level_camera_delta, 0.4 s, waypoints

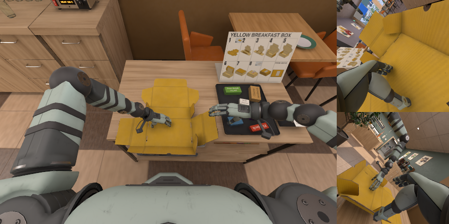R 219 521 269, -44 89 11, -87 -45 21, 81, tips 13 -11 103, 18 89 104, 3 90 106, -10 90 102. L -43 713 322, 2 100 1, -100 2 -10, 81, tips 13 7 103, 18 -89 104, 3 -90 105, -11 -90 102. Base. Head 0 60. Camera 1466, 0 87 50, 100 0 0

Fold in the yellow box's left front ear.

R415517526492495465499t500500500i500500500r500500500 L475433481499496501499t500502501i500500500m500502500r500500500 B500500500
